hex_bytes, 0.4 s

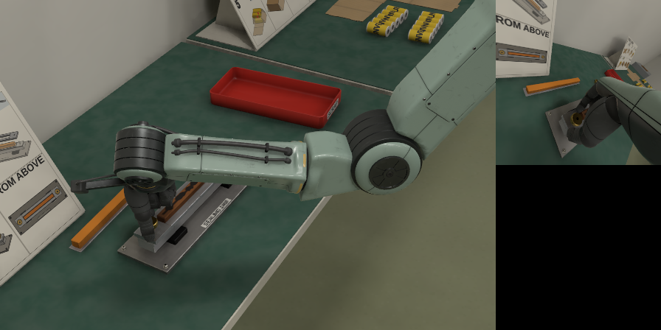R -199 812 910, 0 100 0, -8 0 100, 24, tips 20 26 148, 20 86 150, 8 53 89, -13 48 79. Camera 1737, -2 61 79, 100 4 0

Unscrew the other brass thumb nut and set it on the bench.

8028008058018118BBCE980080080080C7D07F7800800800800800800
